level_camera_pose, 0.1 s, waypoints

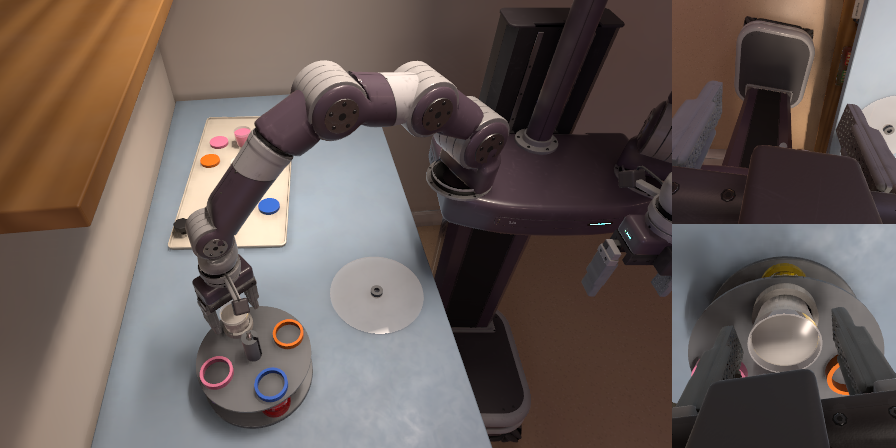R -195 730 473, 0 100 0, 75 0 67, 74. L 428 530 393, 0 100 0, -100 0 0, 94. Base. Camera 853, 0 72 70, 100 0 0
R451682368500600500575500567074 L607633348500600500400500500094 B500500500

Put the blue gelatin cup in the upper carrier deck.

R451682368500600500575500566074
